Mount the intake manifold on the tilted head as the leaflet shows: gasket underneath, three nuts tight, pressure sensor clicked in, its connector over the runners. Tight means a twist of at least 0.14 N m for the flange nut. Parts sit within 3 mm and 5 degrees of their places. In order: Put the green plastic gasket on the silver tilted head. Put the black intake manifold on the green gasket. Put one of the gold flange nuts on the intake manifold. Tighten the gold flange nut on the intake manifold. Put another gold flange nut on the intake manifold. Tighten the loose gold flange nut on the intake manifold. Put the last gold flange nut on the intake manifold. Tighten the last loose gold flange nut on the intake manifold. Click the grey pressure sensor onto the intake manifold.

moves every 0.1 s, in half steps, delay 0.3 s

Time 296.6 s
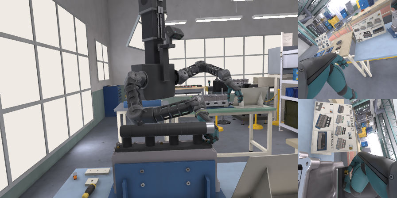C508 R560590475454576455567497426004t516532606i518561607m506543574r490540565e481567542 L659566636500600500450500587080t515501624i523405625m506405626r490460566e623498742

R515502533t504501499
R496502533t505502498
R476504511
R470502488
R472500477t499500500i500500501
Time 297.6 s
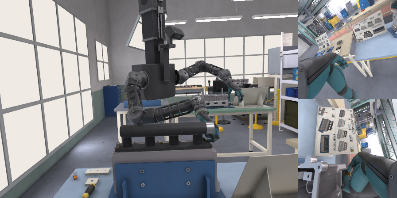C508 R562590480455577455568497427006t519532606i519562606m506543574r490540566e480568543 L660566637500600500450500586080t515501624i523405625m506405626r490460566e623498743

R531500515
R528502523
R513502532e502502501
R496504536t504504498
R478502512t504503498i500500499
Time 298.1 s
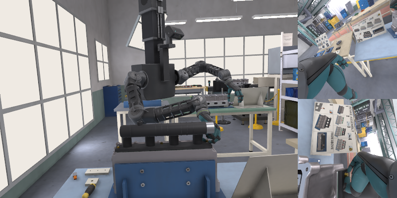C508 R562589475453576455566497425007t515530608i518562608m506543574r490540566e483567543 L659566636500600500450500587080t515501624i523405625m506405626r490460566e624498742

R471502489t503501499
R467504477t500499500i500498499
R471504475
R489502472i500497499
R514500474i500498500
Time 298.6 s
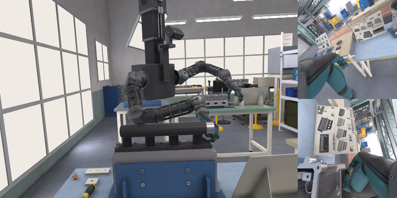C508 R561589480454577455567496426005t519534605i518564608m506543574r490540566e481568543 L659566636500600500450500587080t515501624i523405625m506405626r490460566e623498743

R522500488t500498501i500498500
R525500506t501499502i500500501
R528500516r500500501
R527502524
R515502533t504501499
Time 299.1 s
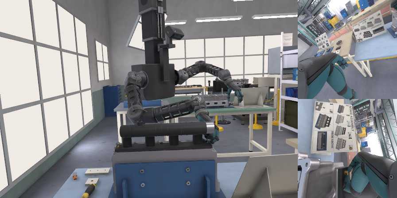C508 R560590475453576455567497426004t516532606i518560607m506543574r490540565e481567542 L659566636500600500450500587080t515501624i523405625m506405626r490460566e623498742

R496504536
R480504513t505501499
R471504489
R467504477t500501500
R464502470t498501500
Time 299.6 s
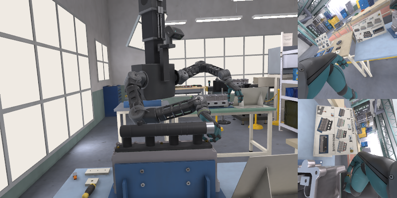C508 R563590480454577455567496426005t516532607i518561608m506543574r490540566e483568544 L659566636500600500450500587080t515501624i523405625m506405626r490460566e623498742

R475502461
R500504462
R522502488
R525502506t500500501
R528500516
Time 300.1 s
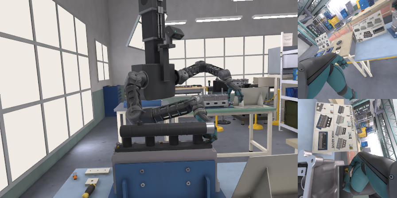C508 R558590476454577455567497426005t517533606i518562608m506543574r490540565e479568543 L659566636500600500450500587080t515501624i523405625m506405626r490460566e623498742

R527502524
R515504533t503502499e501502503
R496504536t505503498
R478504512t505502499
R471502489
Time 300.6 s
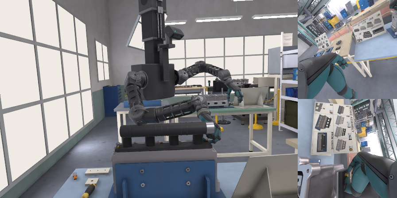C508 R562590476453576455566497425007t514530608i518561608m506543574r490540566e484568543 L659566636500600500450500587080t515501624i523405625m506405626r490460566e624498742

R466504476t500499500
R463504472
R473504468
R494504480t499499501i500497499
R503502488
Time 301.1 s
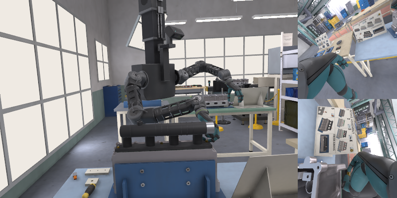C508 R561590480455577455567496426006t520533605i518564608m506543574r490540566e480568543 L660566637500600500450500587080t515501624i523405625m506405626r490460566e623498743

hold
R496502495t500500501
Ri500501500
hold
Rt500500501
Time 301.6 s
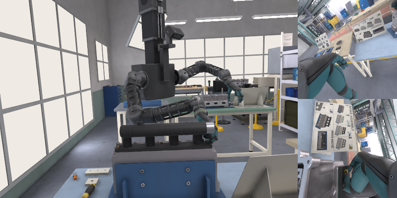C508 R559590475454577455567497425005t517532606i518561608m506543574r490540566e480567542 L659566636500600500450500587080t515501624i523405625m506405626r490460566e623498742

Rt500500502
Rr500501500
R499502494
R505504492
R513504487
R518502495
R520500506r500500501
R523502512t503500501
R520504520t504501500
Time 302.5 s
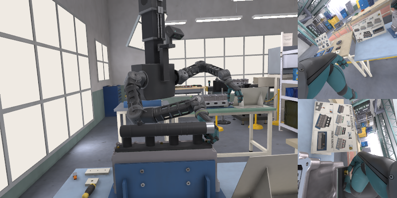C508 R560590475454576455567497426005t515532606i518561607m506543574r490540566e481567542 L659566636500600500450500587080t515501624i523405625m506405626r490460566e623498742

R508504531
R492504538t507503498
R481506519t507503498
R477504495t505501499
R475504484i500498500
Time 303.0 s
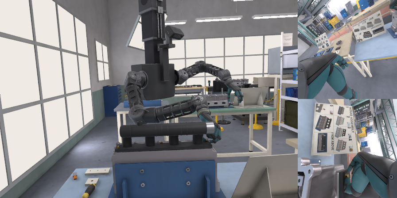C508 R563589477454576455567497426007t514530608i518562607m506543574r490540566e483568543 L659566636500600500450500587080t515501624i523405625m506405626r490460566e623498742

R473504478t500500501
R487506468i500496500
R510504466t498498502i500495499
R525504487t499498503i500498500
R524502503
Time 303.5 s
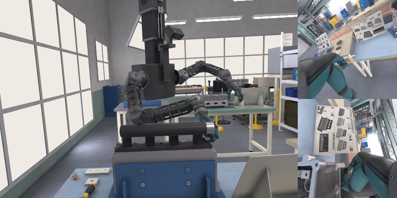C508 R559589478454577455567497426004t521534604i518564608m506543574r490540566e479568543 L660566636500600500450500587080t515501624i523405625m506405626r490460566e623498743

R521502511t502500502i500501500e516496501
R521504518i500501500e513498501
R509504530e498506503
R495506537t506502498e482512505
R483506520t506503498
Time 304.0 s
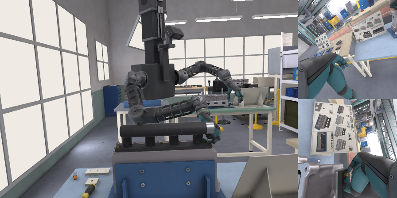C508 R562589475453576455566497425006t515531608i518561608m506543574r490540566e483567543 L659566636500600500450500587080t515501624i523405625m506405626r490460566e624498742

R476504497
R475504484t503499501
R474506481
R493506477t500498501i500497499
R517504473t500497502
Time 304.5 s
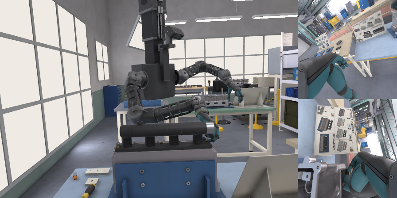C508 R561589479455577455567496426004t519534605i518564608m506543574r490540566e480568543 L659566636500600500450500587080t515501624i523405625m506405626r490460566e623498743

R526504486t500497502
R521502504
R521502511
R523504520i500501500
R510506533t504501499
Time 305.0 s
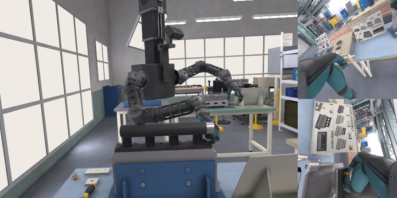C508 R561590475453576455566497425005t517532606i518561607m506543574r490540566e482567542 L659566636500600500450500587080t515501624i523405625m506405626r490460566e623498742

R495506537
R481506519t505502498
R476506497i500499500
R475504484t501500500
R475504479t499500501
